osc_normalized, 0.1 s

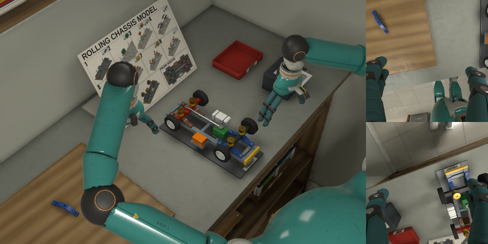R 430 -207 205, 0 0 -100, 0 100 0, 126, tips 0 -75 146, 12 74 147, -12 74 147. L 523 251 267, 0 0 -100, 0 -100 0, 126, tips 0 75 145, 12 -74 147, -12 -74 147. Base. Camera -300 602 1315, 57 -36 -74, -54 -84 -1

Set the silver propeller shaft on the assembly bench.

[0.000, 0.000, 0.000, 0.000, 0.000, 0.000, -1.00, 0.000, 0.000, 0.000, 0.000, 0.000, 0.000, 0.000, 0.000, 0.000, 0.000, 0.000, 0.000, 0.000, 0.000, 0.000, -1.00, 0.000, 0.000, 0.000, 0.000, 0.000, 0.000, 0.000, 0.000, 0.000, 0.010, -0.010, 0.005]
